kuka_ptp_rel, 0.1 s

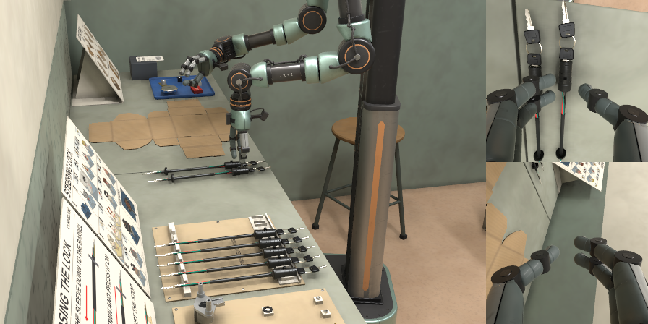R joints 0 1 75 85 -60 -108, 508 -40 198, 47 86 -21, -1 24 97, 17, tips 0 -18 146, 12 16 147, -12 16 147. L joints -19 6 101 6 -82 -69, 306 270 61, 0 0 -100, -34 94 0, 27, tips 0 22 145, 12 -21 147, -12 -21 147. Torso joints 931. Base. Camera 174 1969 804, 7 -91 -41, -100 -8 1

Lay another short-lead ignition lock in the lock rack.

L: PTP_REL {A1 0.17, A2 -0.14, A3 -0.94, A4 -0.12, A5 0.77, A6 -0.12}
L: GRIP(26.8)
